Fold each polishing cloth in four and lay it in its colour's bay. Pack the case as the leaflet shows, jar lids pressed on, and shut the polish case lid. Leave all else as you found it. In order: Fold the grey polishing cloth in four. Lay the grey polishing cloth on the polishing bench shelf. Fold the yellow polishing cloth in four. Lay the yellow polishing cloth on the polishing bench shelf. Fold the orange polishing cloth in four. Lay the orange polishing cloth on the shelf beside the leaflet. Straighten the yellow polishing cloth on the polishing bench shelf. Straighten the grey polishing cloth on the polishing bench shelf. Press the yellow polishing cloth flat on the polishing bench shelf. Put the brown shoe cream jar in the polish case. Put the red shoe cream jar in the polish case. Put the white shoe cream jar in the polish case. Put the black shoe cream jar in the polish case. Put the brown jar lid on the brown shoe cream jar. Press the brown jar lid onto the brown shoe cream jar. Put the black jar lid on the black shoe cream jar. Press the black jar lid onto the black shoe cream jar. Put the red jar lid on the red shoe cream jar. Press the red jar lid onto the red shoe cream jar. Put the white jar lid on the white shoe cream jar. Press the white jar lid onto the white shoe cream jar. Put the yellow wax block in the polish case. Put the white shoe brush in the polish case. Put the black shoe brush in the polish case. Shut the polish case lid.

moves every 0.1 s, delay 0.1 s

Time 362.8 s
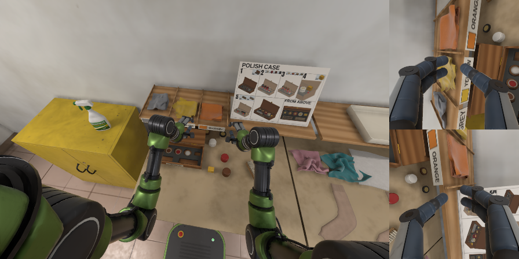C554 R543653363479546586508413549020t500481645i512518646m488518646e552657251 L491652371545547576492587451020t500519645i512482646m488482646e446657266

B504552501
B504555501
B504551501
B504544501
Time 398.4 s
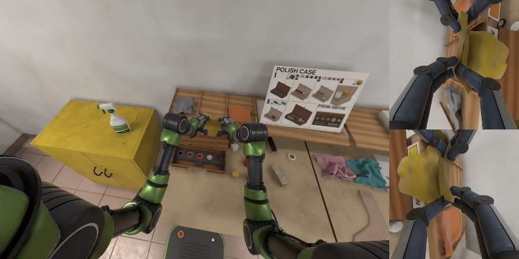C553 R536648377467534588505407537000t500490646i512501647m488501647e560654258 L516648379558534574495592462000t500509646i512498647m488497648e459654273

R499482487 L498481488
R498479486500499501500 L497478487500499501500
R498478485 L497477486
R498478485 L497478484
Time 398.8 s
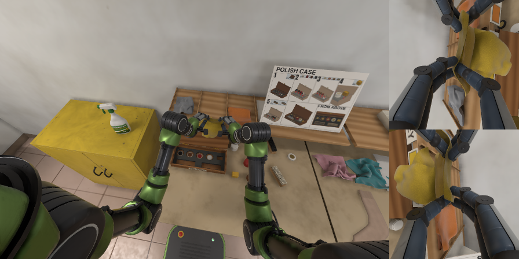C553 R536642373467533588505407537000t500490646i512501647m488501647e560654258 L515642376557534575495592462000t500509646i512498647m488497648e459654273

R498480483500499500500 L497480483501500500500
R498482481501499500500 L497483481502500500500
R497484479502499500500 L497484479
R497486476502499500500 L496486477503500499500
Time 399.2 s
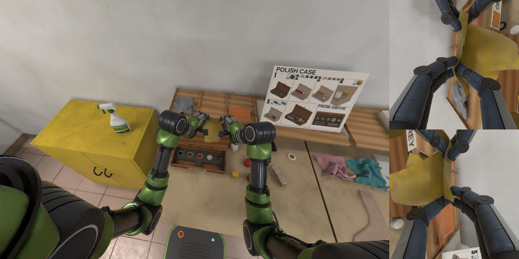C553 R536636368466533588505407537000t500490646i512501647m488501647e560654258 L515636370557534575494593463000t500509646i512498647m488497648e459654272

R496487475503499500500 L496487476503500499500
R497489475 L495489475503500499500
R497490476503500499500 L495489475
R497492479 L496491478502501500500
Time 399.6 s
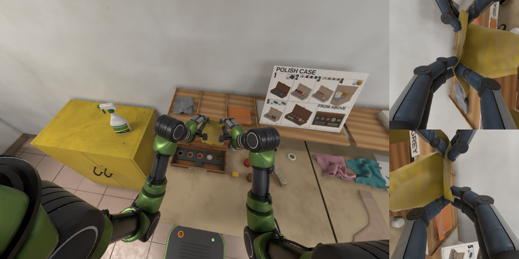C553 R534632360465531589505406534000t500490646i512501647m488501647e560655253 L514632363557531576495594465000t500509646i512498647m488497648e458655268

R498493484502500500500 L497493483502501500500
R499495490 L498495490
hold
R500498497
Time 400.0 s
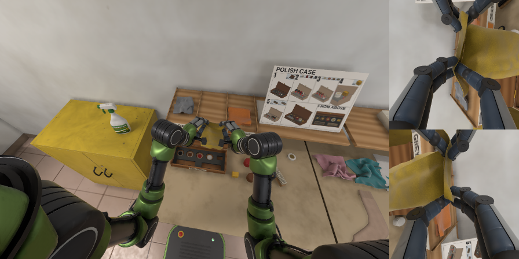C553 R534630356465529589505406533000t500490646i512501647m488501647e560656249 L513630358557530576495594467000t500509646i512498647m488497648e456655264

hold
hold
hold
hold
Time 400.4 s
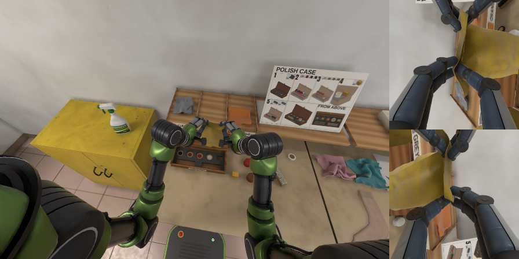C553 R534630356465529589505406533000t500490646i512501647m488501647e560656249 L513629358558530576495594467000t500509646i512498647m488497648e456655264

hold
hold
R500500499
hold
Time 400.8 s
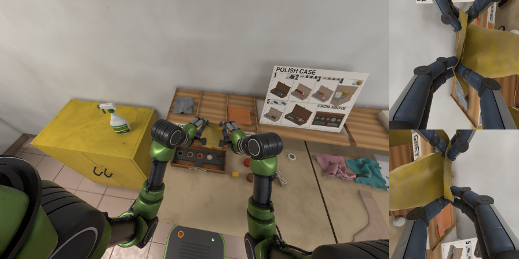C553 R534630356465529589505406533000t500490646i512501647m488501647e560656249 L513629358558529576495594467000t500509646i512498647m488497648e456655264

hold
hold
hold
hold
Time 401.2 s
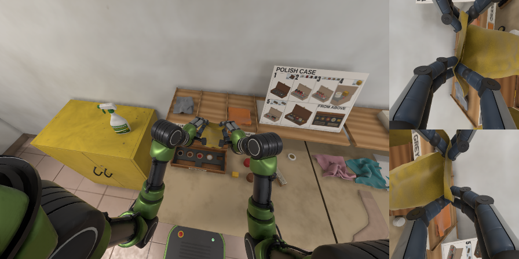C553 R534630356465529589505406533000t500490646i512501647m488501647e560656249 L513629358557529576495594467000t500509646i512498647m488497648e456655264

hold
R501499503 L500500504
R502499509 L501500510
R504500517499500500500 L503501517499499500500
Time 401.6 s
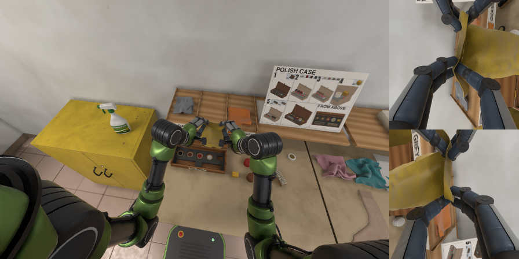C553 R534630356465529589505406533000t500490646i512501647m488501647e560656249 L513629359558529576495594467000t500509646i512498647m488497648e456655264

R505501523 L504502523
R505502526498500500500 L504502526498499500500
R505501527 L505501527
R506501526498500500500 L505500526498500501500
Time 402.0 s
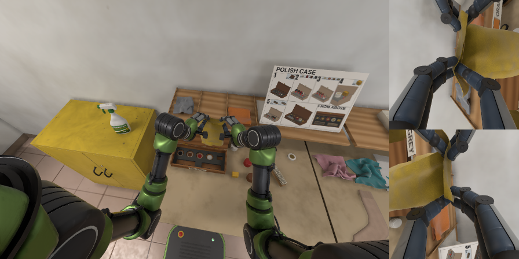C553 R535630364465530589505406534000t500490646i512501647m488501647e560655255 L514630366557531576495594466000t500509646i512498647m488497648e458655269

R506500525 L505500526
R506500525 L504501526
R506500526499500500500 L504501527499500500500
R506501527498501500500 L504501527498500500500
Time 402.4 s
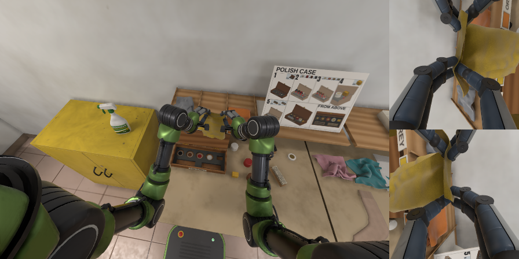C553 R537631372465531588505407535000t500490646i512501647m488501647e560653263 L516631375557532576495593464000t500509646i512498647m488497648e461653277

R505501527 L505501527
R505501527498501500500 L504500527498499500500
R505500526498500500500 L504500527
R505499526498500500500 L503500527498499501500
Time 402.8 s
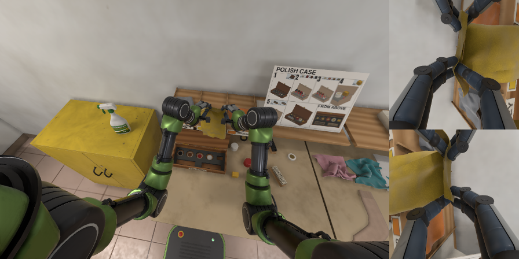C553 R538632382466533588506407537000t500490646i512501647m488501647e560651271 L517631384557534575495592462000t500509646i512498647m488497648e463650284

R505499527498500500500 L504501527
R504500527 L504500527
R504501528498501500500 L504500527498500501500
R504500528498501500500 L504500527
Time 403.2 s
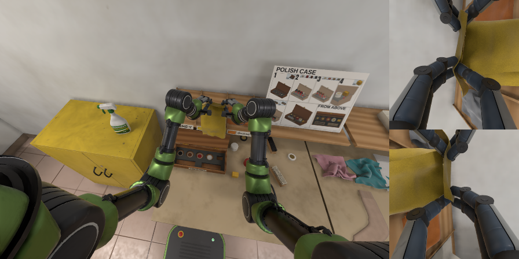C553 R540632391465535587506408539000t500490646i512501647m488501647e560647279 L519632393556536575494592461000t500509646i512498647m488497648e465647291

R504500528 L504500528498499500500
R504499527498500500500 L504500527498499500500
R505499527498500500500 L504499527
R505499526498500500500 L504499526498500501500
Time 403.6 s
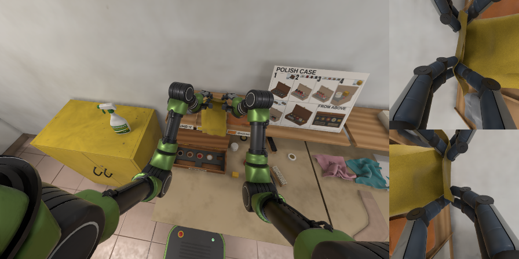C553 R541632400466537586506409541000t500490646i512501647m488501647e561643286 L520632403556538574494591458000t500509646i512498647m488497648e467643299

R505499526 L503499526
R504499526498501500500 L503499526498499501500
R503499525 L504500526
R503499521498501500500 L503499522499499500500
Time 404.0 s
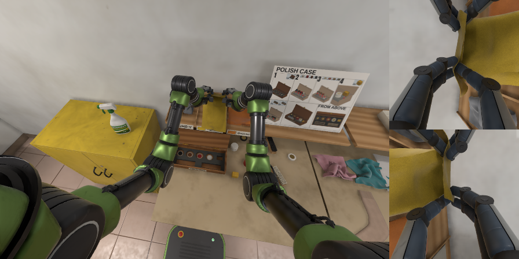C553 R542632409466539586506410543000t500490646i512501647m488501647e561638293 L521632412555540573494590456000t500509646i512498647m488497648e468638305

R503499516 L502499516499500500500
R502499509 L501499509
hold
hold
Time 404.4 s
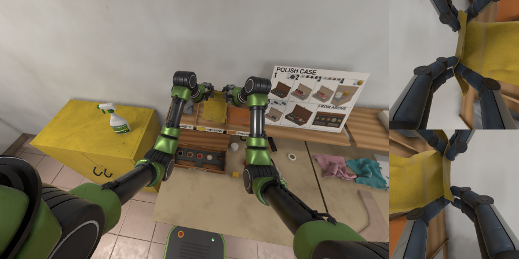C553 R543632415467540585507411545000t500490646i512501647m488501647e561634298 L522632417555541573494589455000t500509646i512498647m488497648e469634310

hold
hold
hold
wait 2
R498499501 L498499501
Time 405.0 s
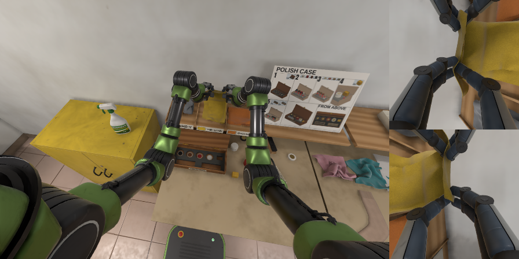C553 R543632415467540585507411545000t500490646i512501647m488501647e561634298 L522633417555541573494589455000t500509646i512498647m488497648e469634311

R496499503 L496499503
R494499506499500500500 L494499507499500500500
R492500509 L493499509
R491500511 L491498511
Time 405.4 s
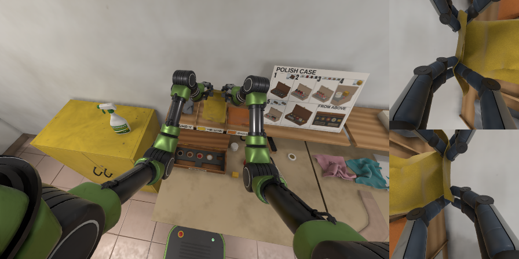C553 R542632417467541585507411545000t500490646i512501647m488501647e561633299 L521632419555541573494589455000t500509646i512498647m488497648e469633311

R491499511499500500500 L491499511499499501500
R493499508 L492499509
R495498506 L495499506
hold
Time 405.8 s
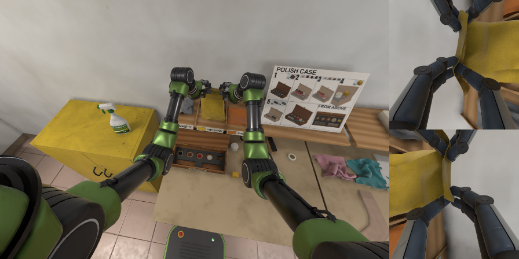C553 R539633420467542585507412546000t500490646i512501647m488501647e560631302 L518633423554542573493588454000t500509646i512498647m488497648e469631314

L498499500
hold
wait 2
R501503498499500500500 L500503498499500500500
R501508497498500500500 L501508497498500500500
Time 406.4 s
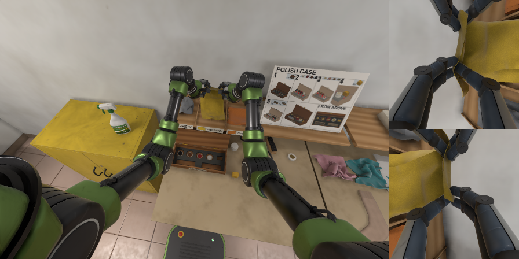C553 R538632421467542585507412546000t500490646i512501647m488501647e559630303 L518632423554542573493588454000t500509646i512498647m488497648e468630315

R502513496497500500500 L502513495497500500500
R502516495497501500500 L502516493497499501500
R502517493496501500500 L502517491496499501500
R502517492496501500500 L502517490496499501500
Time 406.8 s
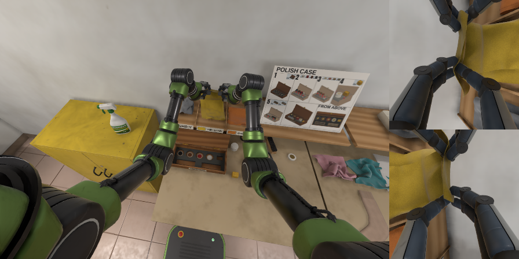C553 R539636420467544583507413549000t500490646i512501647m488501647e560630302 L518636422554544572493587451000t500509646i512498647m488497648e468631314

R502517490496501500500 L502517489496499501500
R502517488495501500500 L501517488496499501500
R501516486495501500500 L501516486495499502500
R501515485495501500500 L500515485495499502500
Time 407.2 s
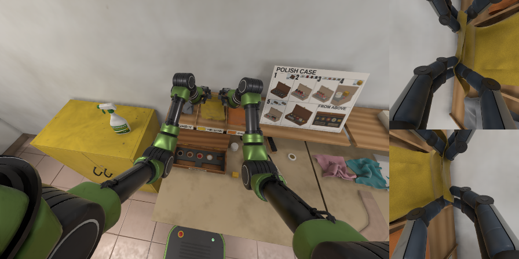C553 R540642418468548582507415552000t500490646i512501647m488501647e560632301 L519642419552548570493585447000t500509646i512498647m488497648e469633312

R501515484495501500500 L500514485495499502500
R501514484495501500500 L500514485496499501500
R501515484495501500500 L500515484496499501500
R500514484496501500500 L500515484496499501500
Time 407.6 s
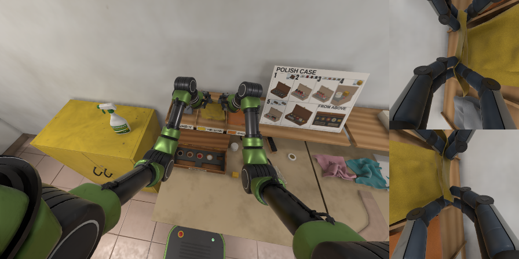C553 R540647414469552580508418557000t500490646i512501647m488501647e560635298 L519647416551552568492582443000t500509646i512498647m488497648e469635309

R500514484496501500500 L500514484496499501500
R501514484496501500500 L500514484496499501500
R501515483496501500500 L500514483496499502500
R501515484496501500500 L500514484496500502500
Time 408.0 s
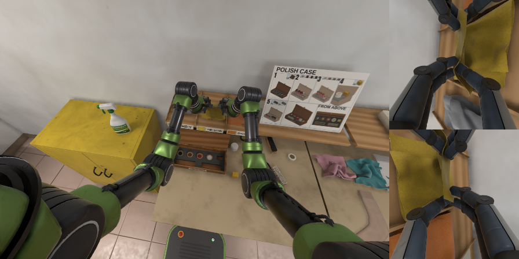C553 R540652408470556577509421561000t500490646i512501647m488501647e560637295 L519652410549556566492579439000t500509646i512498647m488497648e468637306

R501512486 L500512486
R500509488497500500500 L500508489497499501500
L499504493
L499502496
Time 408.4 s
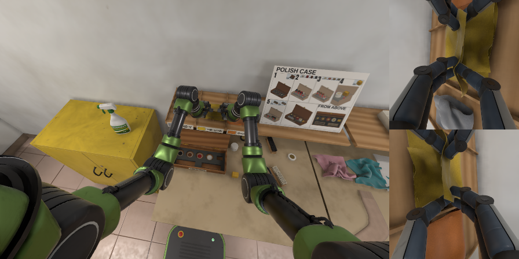C553 R541657404470559575509423564000t500490646i512501647m488501647e560639292 L520657406548560564491576436000t500509646i512498647m488497648e468639304

L499501498500500500500
hold
hold
hold
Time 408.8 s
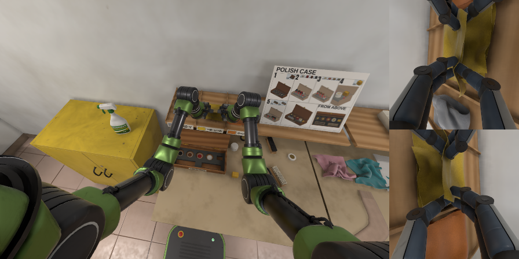C553 R541658403470560574509424565000t500490646i512501647m488501647e560640291 L520657405548560564491576435000t500509646i512498647m488497648e468639303

Ri500492496
Rt500506497i500498498m500497498 Lt500493496i500503497m500505497
R500498499t500498499i500508500m500508500 L499498499t500503499i500492499m500494499
Rt500492500i500516500m500516500 Lt500509499i500485499m500486499
Rt500490500i500516500m500517500 Lt500511500i500485500m500485499
Rm500512500
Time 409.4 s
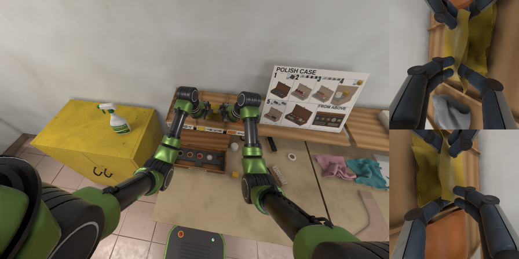C553 R541657403470560574509424565001t500488645i512507647m488507646e560639292 L519657405548560564491576435001t500511645i512492646m488493646e468639303

Rt500497500i500505500m500505500 Lt500504500m500495500
Li500499500
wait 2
R500498499 L500499499
hold
R500498498 L500498498
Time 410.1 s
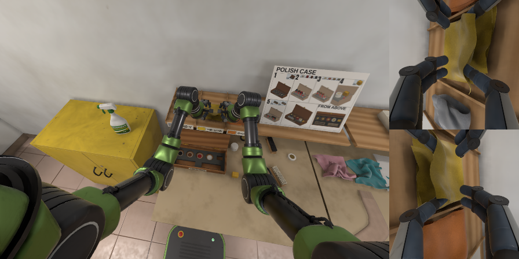C553 R541657403470560574509424565020t500481645i512518647m488518647e560639292 L519657405548560564491576435020t500520645i512482646m488482646e468639303

R501498493501500500500 L498498493
R501498486 L496498487501500500500
R501498477502500499500 L493498479
R501496471502500499500 L490496474502500499500
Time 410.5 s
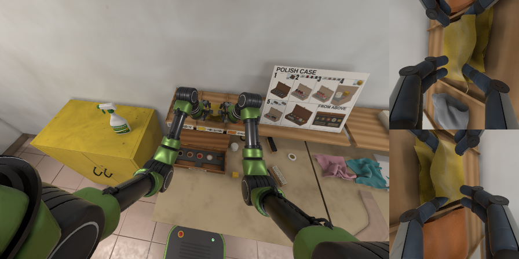C553 R541657401470559575509424564020t500481645i512518647m488518647e560640290 L519657403548560564491576436020t500520645i512482646m488482646e468640302

R502495467503500499500 L488495471503500499500
R503493466504500500500 L487494470504500499500
R504492467504500500500 L486493471504500499500
R505492467504500499500 L486491472505500500500
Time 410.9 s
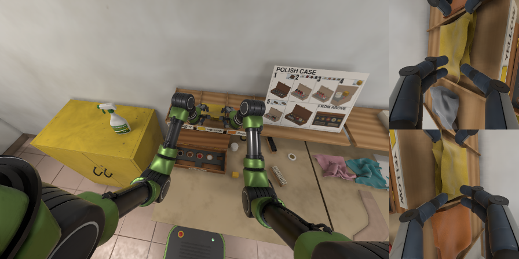C553 R542655391471557577509421561020t500481645i512518647m488518647e560645282 L515655394548557566492578438020t500520645i512482646m488482646e465645295

R506492468505500499500 L485491472505500500500
R507492468505501499500 L484491471505500500500
R507493467505501499500 L483491471505499500500
R508494467505501498500 L482491471506498500500
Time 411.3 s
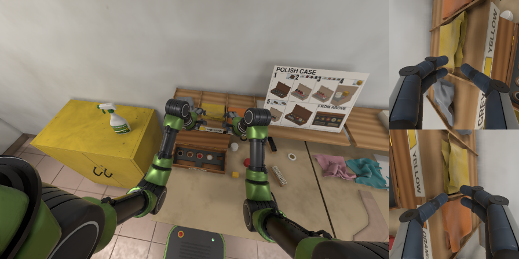C553 R544653381472553580508418557020t500481645i512518647m488518647e561650272 L511653386548554569492581442020t500520645i512482646m488482646e462649286

R510496467505502498500 L481492472506498500500
R512496468505502498500 L481492473506498500500
R513497469505503498500 L481493473506498501500
R513498470505502498500 L482493474505498501500
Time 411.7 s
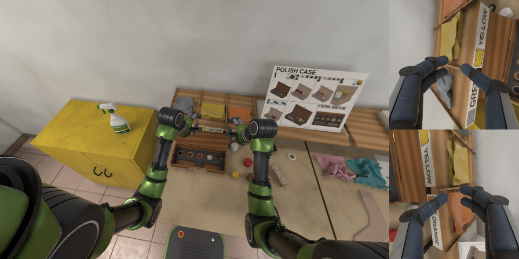C553 R548651372474549583507415552020t500481645i512518647m488518647e561653262 L505650377546549574493585448020t500520645i512482646m488482646e459653276

R510498474505502498500 L484495478504498501500
R508498479504501498500 L488495483504498500500
R505498487 L493497489
hold
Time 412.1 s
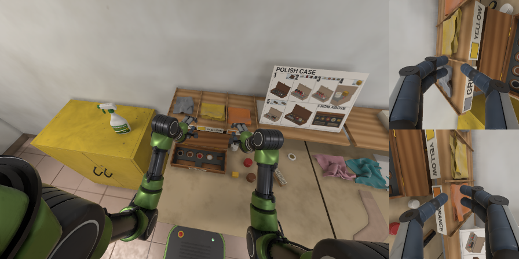C553 R551651365477546586507413548020t500481645i512518647m488518647e561655252 L500648371545546577493587451020t500520645i512482646m488482646e456655268

hold
hold
hold
hold
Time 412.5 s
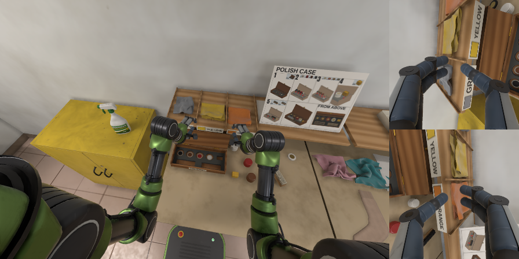C553 R552651363477545586506412547020t500481645i512518647m488518647e561655250 L500648370544545577494588452020t500520645i512482646m488482646e455655266

hold
hold
B501504500
B503514500
B507527500
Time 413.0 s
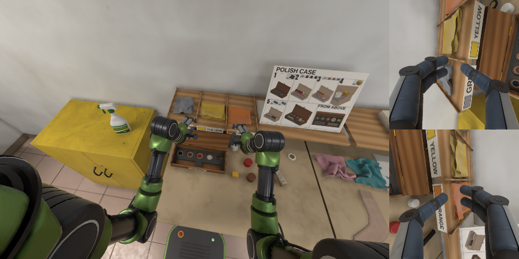C553 R552651363477545586506412547020t500481645i512518647m488518647e561656251 L499648370544545578493588453020t500520645i512482646m488482646e455655267

B510539500
B512549500
B513554500
B513555500
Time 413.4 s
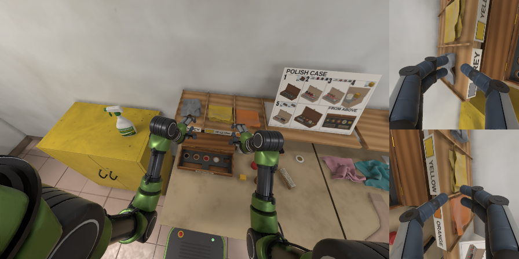C553 R544650364479545587508412547020t500481645i512518647m488518647e551655251 L492648372546545577492588453020t500520645i512482646m488482646e445655269

B512551500
B510542499
B508530500
B504517500
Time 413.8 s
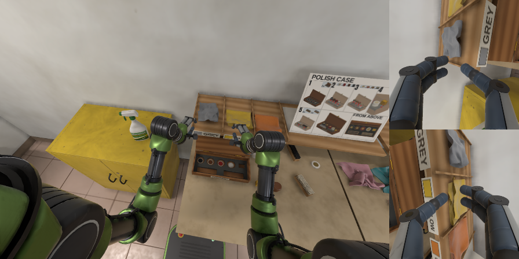C554 R547652359480545587507412548020t500481645i512518647m488518647e556657245 L495650367546545576493588452020t500520645i512482646m488482646e450657264

hold
hold
hold
hold
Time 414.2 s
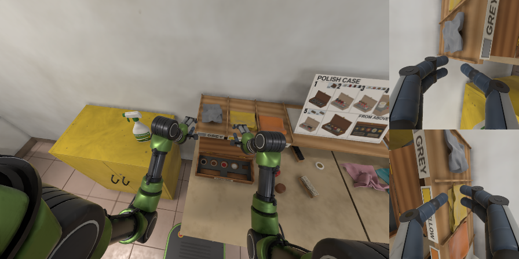C553 R552656358479545587507412547020t500481645i512518647m488518647e559661244 L500654366546545577493588453020t500520645i512482646m488482646e453661263

hold
hold
hold
hold
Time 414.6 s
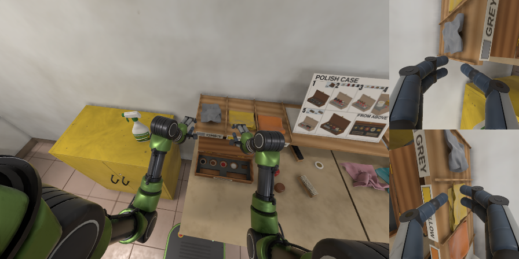C553 R548652363479545587507412547020t500481645i512518647m488518647e556656250 L496649371546545577493588453020t500520645i512482646m488482646e450656268

hold
Rt500496500i500504500m500504500 L503498501502501504500t500504500i500495500m500496500
R500500498t500488500i500512500m500512500 L503498505503502509500t500505500m500495500
R499501497t500484500i500516500m500516500 L504496510505502514500
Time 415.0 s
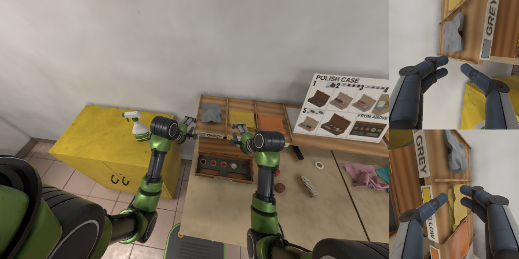C553 R549652363479545587507412547021t500480645i512518647m488518647e556656250 L497649371545545577492588453021t500520645i512482646m488482646e451656268

R499501496 L506496512506503518500
R499501495 L507495513507503520500
R500501494501500500500 L508495514507504522500
R500501494 L508495514507504522500
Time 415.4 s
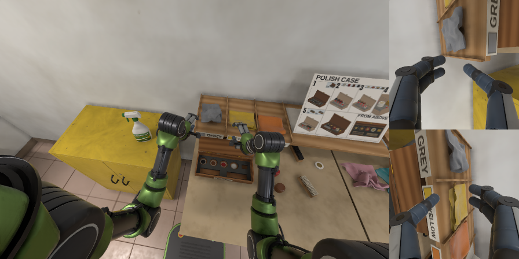C553 R549652362479545587507412547051t500465645i512533647m488533647e556657249 L499648375540548578475588459030t500524645i512477646m488477646e454655273

R501501494 L508495514507504522500
R500501495 L508495515507504522500
R500501495 L508496515507504522500
R500501495 L508495515508504522500
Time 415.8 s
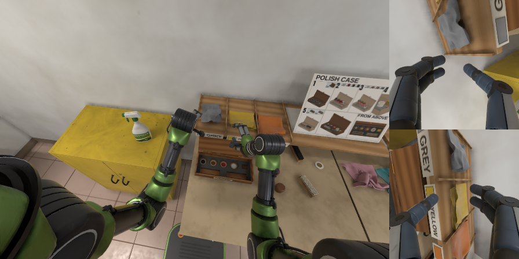C553 R549653361479545587507412547052t500465645i512534647m488534647e556657247 L501647380531551580452581467030t500524645i512477646m488477646e459653278

R500501495501500500500 L507495515508504522500
R499501495 L507494514508504522500
R499502495 L507495514507504522500
R499502494 L507495514507504521500
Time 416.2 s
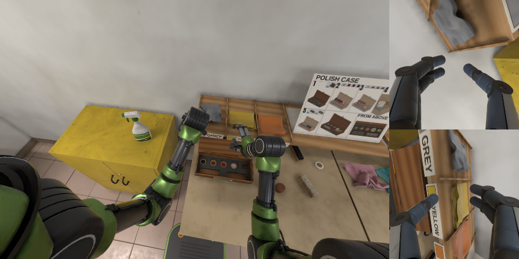C553 R549653360479544587507412546052t500465645i512534647m488534647e556657245 L503646385523550583432569476030t500524645i512477646m488477646e463652281

R499502494 L507497514506505521500
R499501495 L507497514504508520500
R500501495 L507498513501510519500
R500501495501500500500 L506497512498512518500
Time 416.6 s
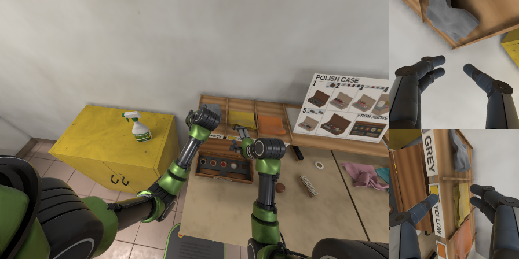C553 R549654358479544587507412546052t500465645i512534647m488534647e556657243 L505645391516549586416553485030t500524645i512477646m488477646e467650284

R500501495 L506497511497513517500
R500502495 L505497511495514517500
R500502495 L505498511495515517500
R500502495 L505498511494515517500
